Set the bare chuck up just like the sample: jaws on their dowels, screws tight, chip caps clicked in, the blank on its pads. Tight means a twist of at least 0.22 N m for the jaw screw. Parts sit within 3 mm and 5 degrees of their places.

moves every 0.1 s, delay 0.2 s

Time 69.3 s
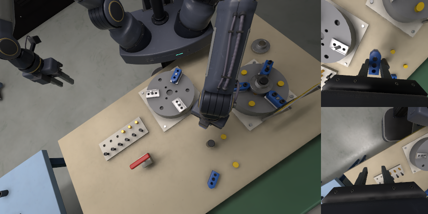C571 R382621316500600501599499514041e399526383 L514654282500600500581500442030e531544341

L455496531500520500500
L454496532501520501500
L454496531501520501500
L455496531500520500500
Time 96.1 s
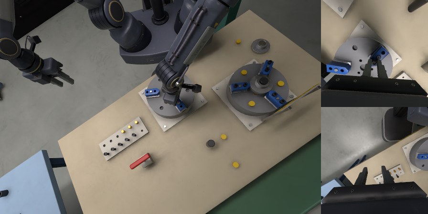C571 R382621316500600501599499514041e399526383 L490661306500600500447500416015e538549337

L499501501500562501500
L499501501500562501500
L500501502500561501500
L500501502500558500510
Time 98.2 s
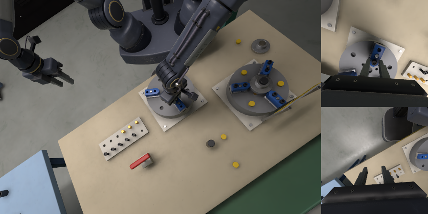C571 R381621316500600501599499514041e399526383 L489661306500600500455500411024e536548337

L500499501500439500500
L501499501500438499500
L501500501500438499500
L501500501500439500500
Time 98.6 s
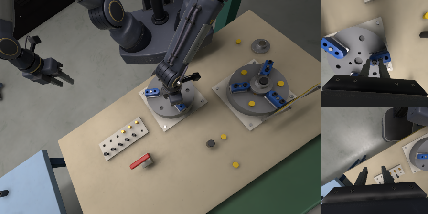C571 R381621316500600501599499514041e399526383 L489661306500600500542500409024e528544341

L500499501500439500500
L501499501500438500500
L501499501500438500500
L501500502500439500500
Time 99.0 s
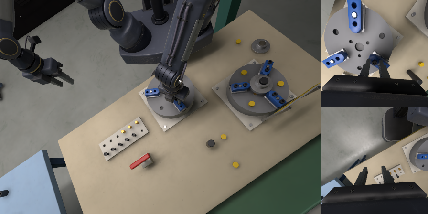C571 R381621316500600501599499514041e399526383 L489661306500600500597500476024e518541345

L500500501500439500500
L500499501500439500500
L501499501500439499500
L501499501500439499500
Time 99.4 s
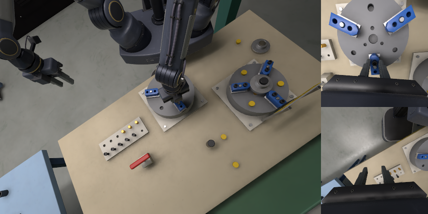C571 R381621316500600501599499514041e399526383 L489661306500600501580500560024e509540349

L501500501499438500500
L501500502499438500500e479502509
L501500502500438500500
L501499501500443500476
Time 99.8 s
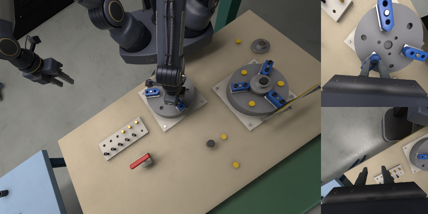C571 R381621316500600501599499514041e399526383 L489661306500600500503500600024e499540353

L500499500500462500500
L500499501500482500500
hold
hold
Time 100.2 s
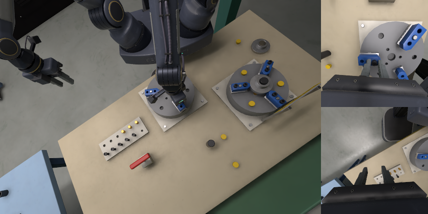C571 R381621316500600501599499514041e399526383 L489661306500600501448499585015e492542355

hold
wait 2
L501500502500525500500
L501500502500550500500
L501500502500562500500
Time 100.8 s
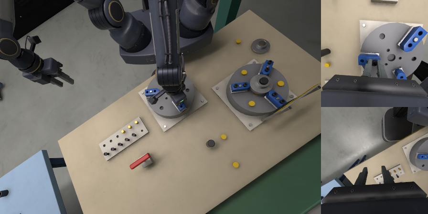C571 R381621316500600501599499514041e399526383 L489661306500600501450499586015e493541355

L502500501500562500500
L502500501500562501500
L501500501500562501500
L501500500500561500500
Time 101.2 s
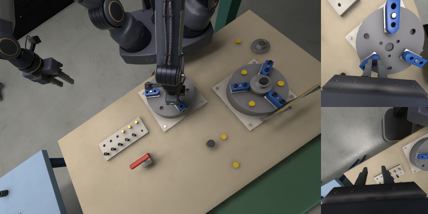C571 R381621316501600501599499514041e399526383 L489661306501600500535500594015e504540351

L501500500500561500500
L501500500500562500500
L501500500500562500500
L500500500500562500500
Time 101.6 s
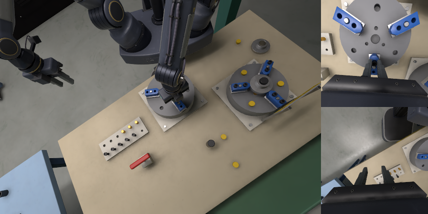C571 R381621316501600501599499514041e399526383 L489661307500600500595499532015e514540347

L500500500500561501500
L500500500500562501500
L499500500500563501500
L499500500499562501500
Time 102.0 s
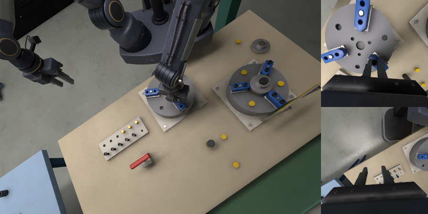C571 R382621316501600501599499514041e399526383 L490661307501600500584500446015e524542343

L499500500500561501500
L499500500500561501500
L499500501500562501500
L499500501500562501500
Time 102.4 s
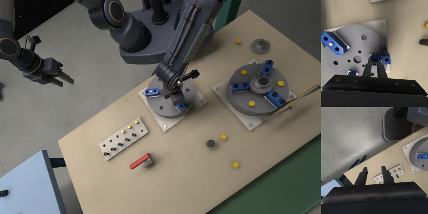C571 R382621316500600501599499514041e399526383 L490661306501600500511500401015e532546339

L498500501500561501500
L499500501500562501500
L499500502500562501500
L499500502500563501500
